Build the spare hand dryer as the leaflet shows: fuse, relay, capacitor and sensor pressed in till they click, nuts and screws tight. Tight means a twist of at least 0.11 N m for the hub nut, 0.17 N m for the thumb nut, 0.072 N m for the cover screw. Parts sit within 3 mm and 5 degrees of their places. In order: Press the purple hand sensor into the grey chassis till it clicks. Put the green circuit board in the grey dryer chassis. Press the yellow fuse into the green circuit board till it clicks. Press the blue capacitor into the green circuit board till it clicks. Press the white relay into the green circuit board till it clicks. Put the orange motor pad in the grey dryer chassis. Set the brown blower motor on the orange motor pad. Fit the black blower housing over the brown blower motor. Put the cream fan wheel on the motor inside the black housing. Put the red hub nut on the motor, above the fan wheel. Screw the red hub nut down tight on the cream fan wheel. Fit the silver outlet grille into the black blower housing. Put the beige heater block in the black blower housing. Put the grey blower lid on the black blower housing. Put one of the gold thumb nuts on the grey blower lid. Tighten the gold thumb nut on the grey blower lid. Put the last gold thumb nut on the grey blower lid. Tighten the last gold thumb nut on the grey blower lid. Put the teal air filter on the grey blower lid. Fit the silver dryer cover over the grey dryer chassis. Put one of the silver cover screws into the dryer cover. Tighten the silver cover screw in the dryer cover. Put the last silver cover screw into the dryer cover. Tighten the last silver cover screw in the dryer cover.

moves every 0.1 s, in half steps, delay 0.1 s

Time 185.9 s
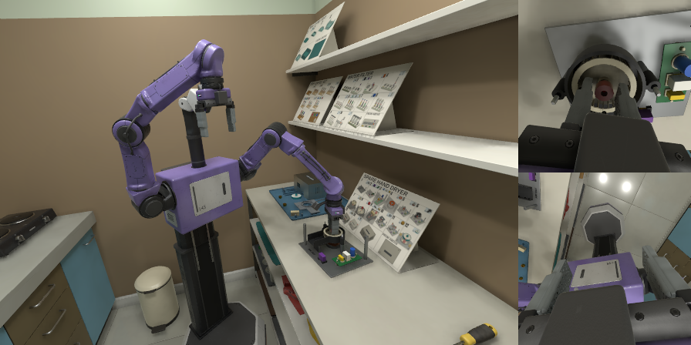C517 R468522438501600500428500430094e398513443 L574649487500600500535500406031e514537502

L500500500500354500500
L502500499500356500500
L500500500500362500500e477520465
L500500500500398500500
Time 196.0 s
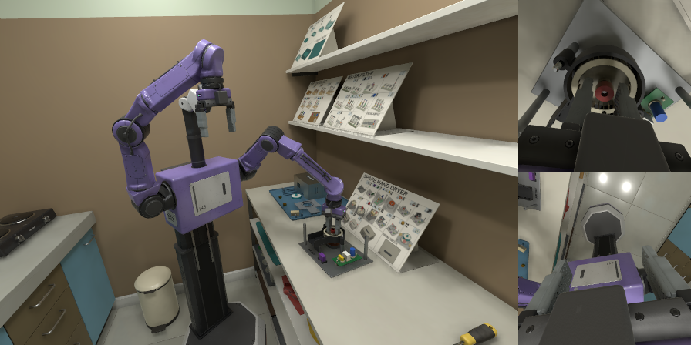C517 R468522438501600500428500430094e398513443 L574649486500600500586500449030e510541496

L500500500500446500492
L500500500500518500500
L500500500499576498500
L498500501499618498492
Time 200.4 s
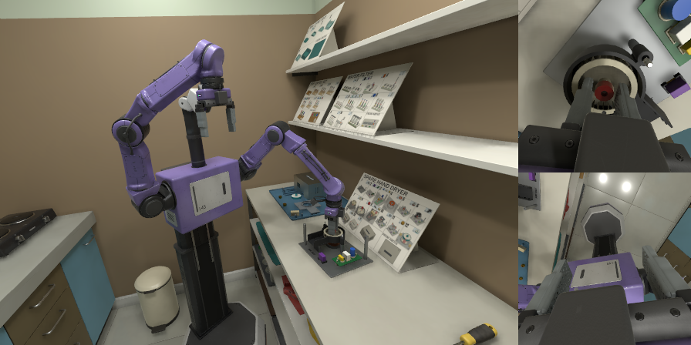C517 R468522438500600500428500430094e398513443 L574650486500600500469500405031e518536508

L500500500500356500500
L500500500500356500500e469518451
L500500500500354500500
L500500500500354500500
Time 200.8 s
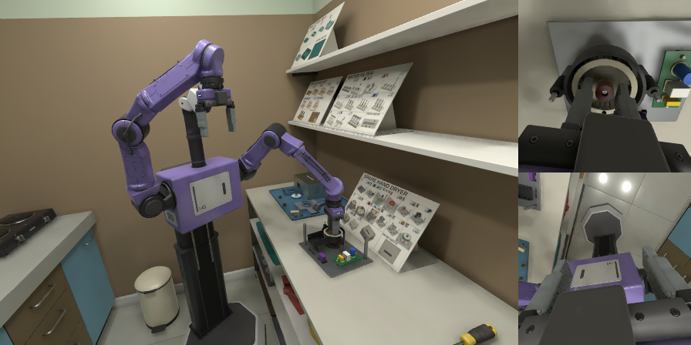C517 R468522438500600500428500430094e398513443 L574650486500600500535500406031e514538501

L500500500500354500500
L500500500500356500500
L502500499500362500500
L500500500500398500500
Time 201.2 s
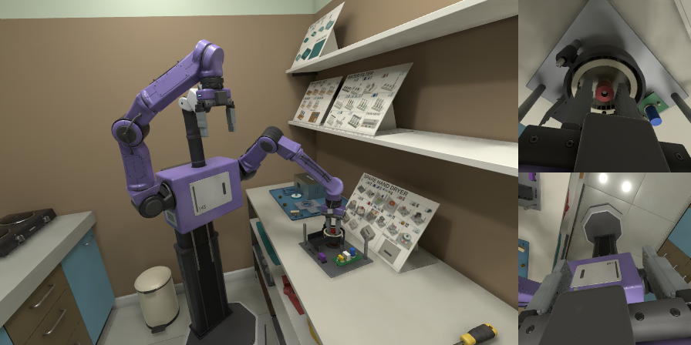C517 R468522438501600500428500430094e398513443 L574650486500600500590500457031e510541495

L500500500500446500492
L500500500500518500500e500500500
L500500500500576500492
L500500500500618500500
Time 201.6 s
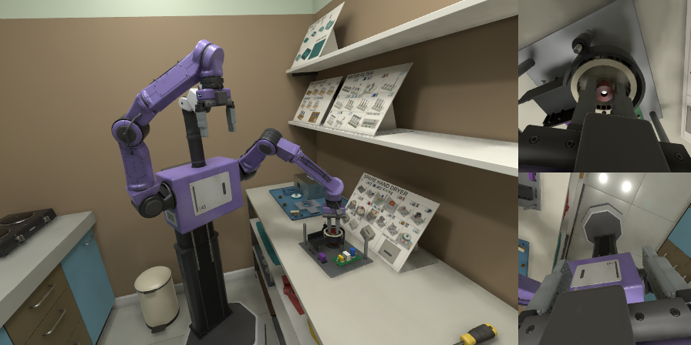C517 R468522438501600500428500430094e398513443 L574650486500600500591500459022e510541495

L500500500500636500492
L500500500500644500500
L500500500500646500500e524482537
L500500500500646500500
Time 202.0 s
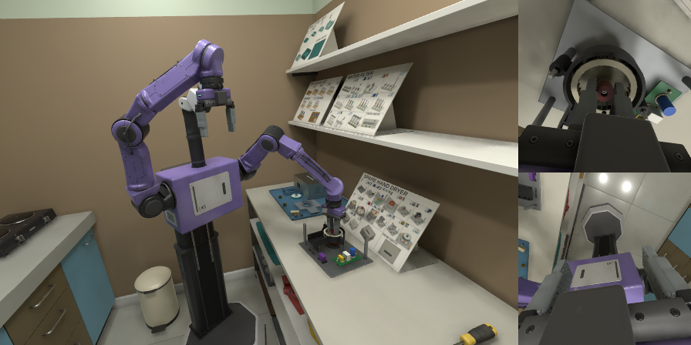C517 R468522438501600500428500430094e398513443 L574650486500600500547500412021e513539500

L500500500500646500500
L500500500500646500500
L500500500500646500500
L500500500500646500500
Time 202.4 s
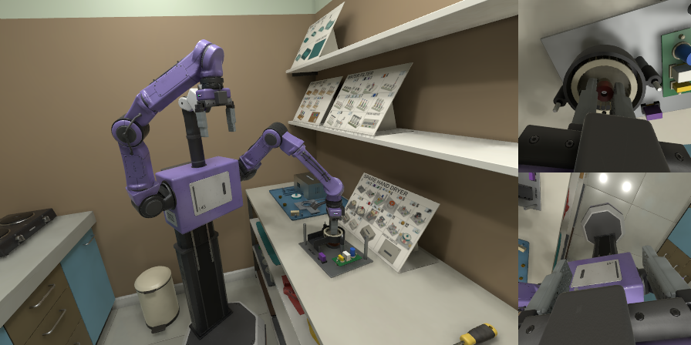C517 R468522438501600500428500430094e398513443 L574650486500600500463500407021e517536507

L500500500500646500500e530492548
L500500500500646500500
L500500500500646500500
L500500500500644500500
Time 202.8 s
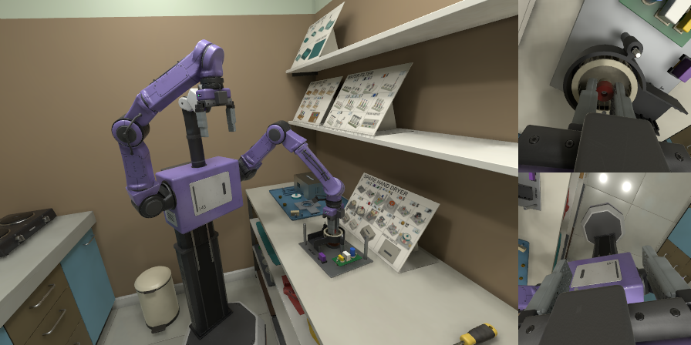C517 R468522438501600500428500430094e398513443 L574650486500600500413500451021e522535514

L500500500500644500500
L500500500500644500500
L500500500500646500500
L500500500500646500500
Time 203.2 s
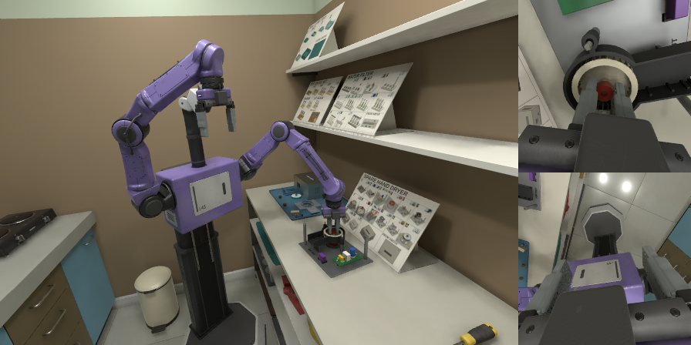C517 R468522438501600500428500430094e398513443 L574650486500600500403500526021e527535523

L500500500500646500500
L500500500500644500500
L500500500500630500514
L500500500498560501509
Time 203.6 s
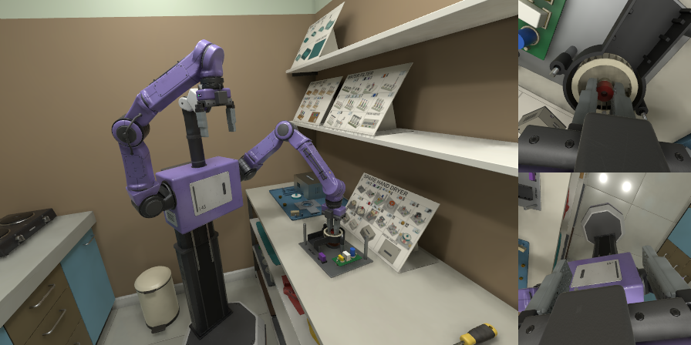C517 R468522438501600500428500430094e398513443 L574650486500600500448500586023e532538532

L500500500498476501500
L499498498500406500500
L499498498500370500500e466480439
L499498498500358500500
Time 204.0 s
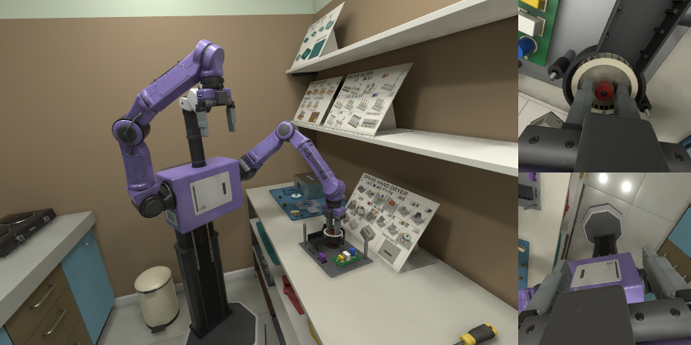C517 R468522438500600500428500430094e398513443 L574650486500600500423500563030e531537529

L500500500500354500500
L501500502500354500500
L501500502500356500500
L500498500500356500500
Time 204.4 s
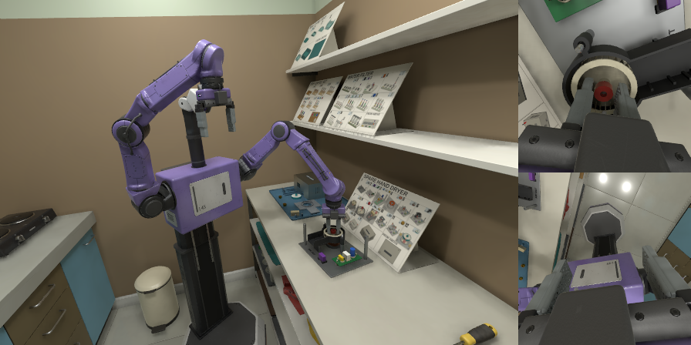C517 R468522438501600500428500430094e398513443 L574650486500600500400500501030e525535520

L500498500500356500500
L499500498500354500500
L500500500500354500500
L500500500500354500500
